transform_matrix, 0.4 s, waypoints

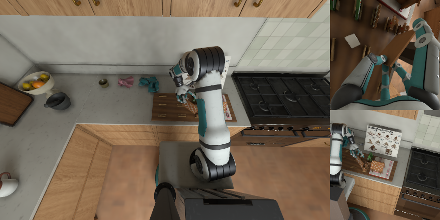R 534 30 121, -34 -37 -86, -82 57 8, 6, tips 0 -4 145, 91 -30 143, 7 12 144, -7 12 144, -29 -9 147. Camera 11 188 850, 51 1 -86, 1 -100 0
matrix: -0.461 -0.819 -0.343 0.534 -0.732 0.569 -0.375 0.030 0.502 0.078 -0.862 0.121; gripper: 0.006; thumb: 0.000 -0.004 0.145; index: 0.091 -0.030 0.143; middle: 0.007 0.012 0.144; ring: -0.007 0.012 0.144; little: -0.029 -0.009 0.147

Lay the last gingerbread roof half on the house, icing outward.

matrix: -0.723 -0.507 -0.470 0.520 -0.531 0.843 -0.092 -0.007 0.443 0.183 -0.878 0.133; gripper: 0.000; thumb: 0.000 0.009 0.135; middle: 0.001 0.001 0.137; ring: -0.003 0.003 0.139
